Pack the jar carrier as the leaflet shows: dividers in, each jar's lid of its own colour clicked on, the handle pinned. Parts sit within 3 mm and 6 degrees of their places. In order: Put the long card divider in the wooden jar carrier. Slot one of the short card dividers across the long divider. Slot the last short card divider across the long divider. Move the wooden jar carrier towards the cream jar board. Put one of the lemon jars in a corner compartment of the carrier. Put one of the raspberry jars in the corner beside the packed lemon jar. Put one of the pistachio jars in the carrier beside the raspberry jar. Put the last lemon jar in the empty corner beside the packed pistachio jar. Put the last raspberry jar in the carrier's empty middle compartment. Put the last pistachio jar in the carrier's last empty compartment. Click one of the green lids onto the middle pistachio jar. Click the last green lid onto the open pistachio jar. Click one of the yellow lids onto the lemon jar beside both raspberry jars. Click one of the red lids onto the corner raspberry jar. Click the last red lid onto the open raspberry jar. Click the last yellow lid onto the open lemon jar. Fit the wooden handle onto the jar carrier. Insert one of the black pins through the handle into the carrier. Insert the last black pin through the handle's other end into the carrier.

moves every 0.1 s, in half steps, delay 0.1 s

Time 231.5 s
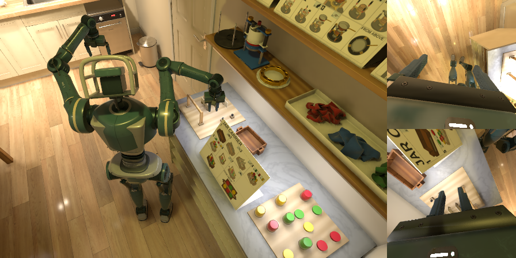C552 R532747485500600499401500489031e462695517 L355715567502600501600498497110e321693506

B504489537
B503490531
B502492524
B502494518
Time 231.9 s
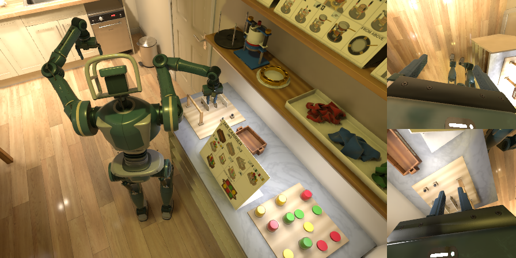C552 R530747497501600499402500479031e459695522 L347715562501600501600498507110e319693499

B501497510
hold
hold
hold
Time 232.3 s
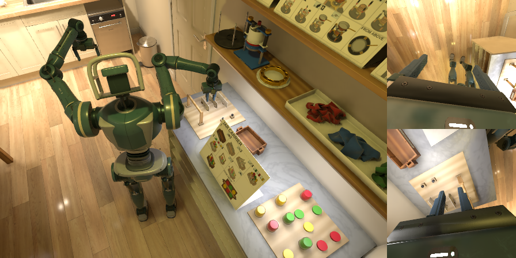C552 R530747501501600499403500476031e458695523 L344715560501600501599499510110e318693496

hold
hold
E492500
E472500
E443501
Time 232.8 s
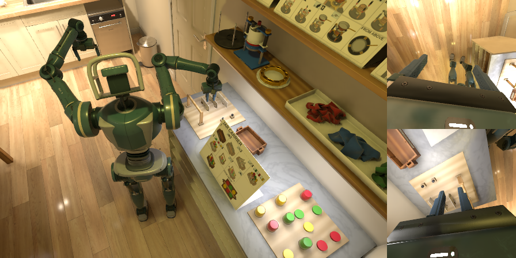C552 R530747501501600499403500476031e458695523 L344715560501600501599499510110e318693496

E410502
E381502
E358503
E344503
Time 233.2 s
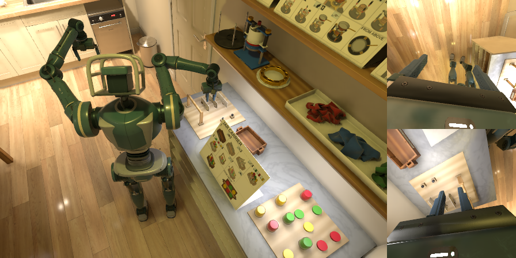C552 R530747501501600499403500476031e458695523 L344715560501600501599499510110e318693496

E339503
E344503
E359502
E383502
